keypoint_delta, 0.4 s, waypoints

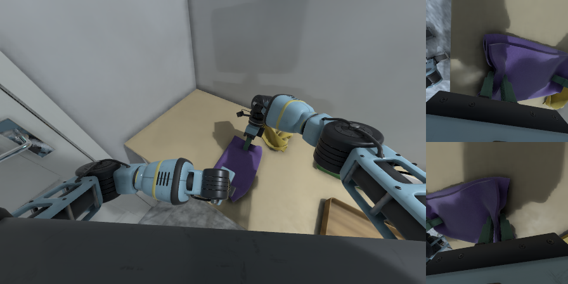R 159 542 401, -19 93 -32, 47 38 80, 15. L 46 542 209, 19 93 33, 47 -38 79, 16. Base. Head 3 52. Camera 562, 0 78 62, 100 0 0

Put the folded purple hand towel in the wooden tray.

R500500498502502504498499497 L501500502497501496501498503 B500500500
